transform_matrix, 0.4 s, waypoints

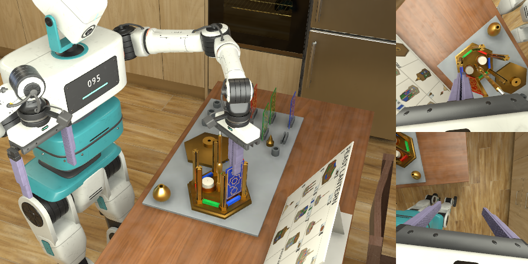R 274 -291 1167, 0 0 -100, 0 -100 0, 128. L 551 106 1038, 0 0 -100, -96 29 0, 2. Base. Camera 1096 -835 1997, -46 65 -61, 82 57 -1
right matrix: 1.000 0.000 0.000 0.274 0.000 -1.000 0.000 -0.291 0.000 0.000 -1.000 1.167; gripper: 0.128
left matrix: -0.295 -0.956 -0.004 0.551 -0.956 0.295 0.002 0.106 -0.001 0.005 -1.000 1.038; gripper: 0.002
base: 0.000 0.000 0.000

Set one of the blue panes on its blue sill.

left matrix: -0.295 -0.956 -0.005 0.551 -0.956 0.295 0.003 0.106 -0.001 0.005 -1.000 1.028; gripper: 0.003
